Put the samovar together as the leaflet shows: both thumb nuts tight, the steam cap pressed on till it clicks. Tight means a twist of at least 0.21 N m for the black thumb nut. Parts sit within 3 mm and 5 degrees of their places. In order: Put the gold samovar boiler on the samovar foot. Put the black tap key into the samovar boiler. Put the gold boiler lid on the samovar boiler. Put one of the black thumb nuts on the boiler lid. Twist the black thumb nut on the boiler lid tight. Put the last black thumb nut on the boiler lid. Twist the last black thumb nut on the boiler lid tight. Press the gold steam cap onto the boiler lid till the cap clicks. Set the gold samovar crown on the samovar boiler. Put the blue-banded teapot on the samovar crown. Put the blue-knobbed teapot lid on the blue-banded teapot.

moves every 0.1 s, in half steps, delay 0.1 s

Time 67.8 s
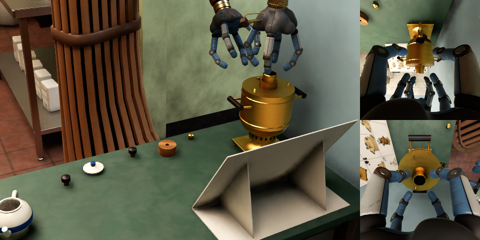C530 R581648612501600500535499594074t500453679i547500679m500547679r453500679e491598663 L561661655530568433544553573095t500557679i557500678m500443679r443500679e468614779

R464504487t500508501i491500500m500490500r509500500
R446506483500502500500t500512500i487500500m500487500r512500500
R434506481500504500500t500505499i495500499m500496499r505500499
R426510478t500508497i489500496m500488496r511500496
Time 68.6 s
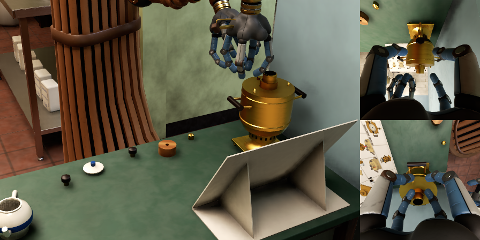C530 R558652605501600500539499592047t500466679i533500678m500533679r466500678e474608661 L561661655530568433544553573095t500557679i557500678m500443679r443500679e468614779

R428512479501504503500t500502499i497500499m500497499r502500499
R428514479501504503500t500506498i492500497m500492497r508500497
R431516482499504502500t500494503i509500504m500510504r492500504
R431520487
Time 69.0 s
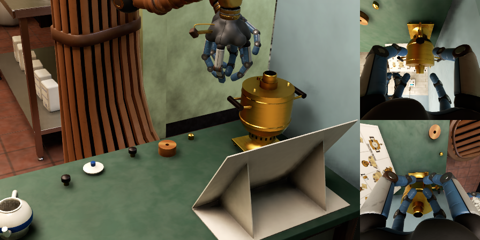C530 R543654600500600500542500591032t500473676i525500675m500524675r474500675e463613661 L561661655530568433544553573095t500557679i557500678m500443679r443500679e468614779

R431526491500504500500
R431534496
R434538499500502500500
R433540501502502501500
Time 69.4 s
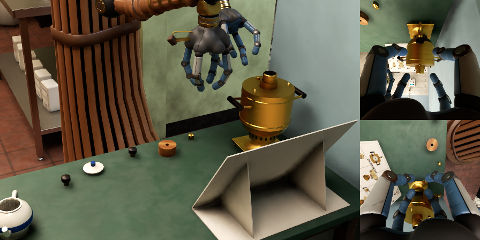C530 R528660598501600500544500590044t500468679i532500679m500532678r468500678e449618660 L561661655530568433544553573095t500557679i557500678m500443679r443500679e469614779

R434542499502504501500
R436542500
R437538503500502500500
R436536505500502500500
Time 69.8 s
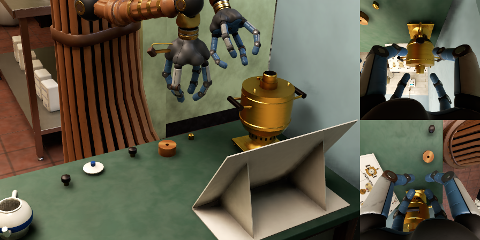C530 R514670598500600500546500589045t500468679i532500679m500532678r467500678e433620660 L561661655530568433544553573095t500557679i557500678m500443679r443500679e469614779

R435536502500504500500
R435536502
R435536502500502500500
R437536503500502500500e427492494
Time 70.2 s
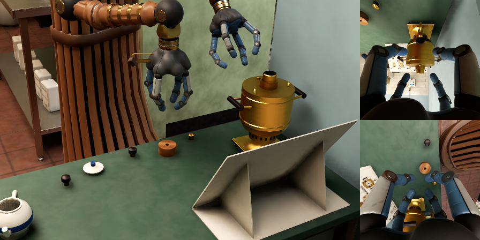C530 R500678598500600500548500588045t500468679i532500679m500532678r467500678e416620659 L560661655530568433544553573095t500557679i557500678m500443679r443500679e469614779

R438538504500502500500
R438540504500504500500
R438542504
R446546501501502498500
